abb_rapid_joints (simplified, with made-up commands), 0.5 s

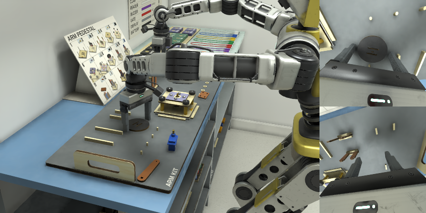R joints 107 24 -123 58 -63 79 24, 582 -217 110, 0 0 -100, 4 -100 0, 69. L joints 97 32 -112 79 -80 73 25, 521 182 26, -1 0 -100, 34 94 0, 97. Torso joints 361. Base. Camera 97 1110 588, 31 -84 -44, -94 -35 1
T_ROB_R: MoveAbsJ [107.4,23.8,-122.5,57.6,-62.6,78.5,24.4], v10, fine, tool0;
T_ROB_R: g_MoveTo 68.7;
T_ROB_L: MoveAbsJ [96.7,31.6,-112.3,78.9,-80.0,73.1,24.6], v10, fine, tool0;
T_ROB_L: g_MoveTo 97.0;
Set_torso [360.5];
Set_base [0.0,0.0,0.0];

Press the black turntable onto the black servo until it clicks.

T_ROB_L: MoveAbsJ [97.4,32.0,-112.0,79.9,-80.1,73.3,25.1], v10, fine, tool0;
T_ROB_L: g_MoveTo 70.0;
